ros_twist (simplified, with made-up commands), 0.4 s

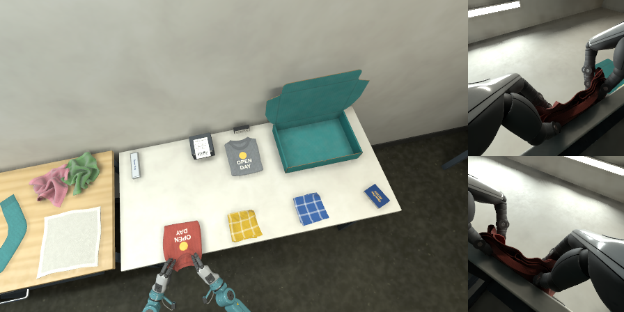R 654 -54 22, 85 43 -31, 28 14 95, 3, tips 15 34 125, 21 52 126, 3 52 127. L 655 48 23, 83 -47 -31, -27 15 -95, 5, tips 16 -26 123, 21 -46 124, 4 -46 125. Base. Camera 507 -283 1344, 43 -3 -90, -17 -98 -5

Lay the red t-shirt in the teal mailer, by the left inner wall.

right_twist: {linear: {x: 0.000, y: 0.000, z: 0.016}, angular: {x: 0.00, y: 0.00, z: 0.00}}
right_gripper: {position: 0.000}
right_thumb: {thumb_x: 0.000, thumb_y: 0.000, thumb_z: 0.000}
right_index: {index_x: 0.000, index_y: 0.000, index_z: 0.000}
right_middle: {middle_x: 0.000, middle_y: 0.000, middle_z: 0.000}
left_twist: {linear: {x: 0.000, y: -0.001, z: 0.015}, angular: {x: 0.00, y: 0.00, z: 0.00}}
left_gripper: {position: 0.000}
left_thumb: {thumb_x: 0.000, thumb_y: 0.000, thumb_z: 0.000}
left_index: {index_x: 0.000, index_y: 0.000, index_z: 0.000}
left_middle: {middle_x: 0.000, middle_y: 0.000, middle_z: 0.000}
cmd_vel: {linear: {x: 0.000, y: 0.000}, angular: {z: 0.000}}
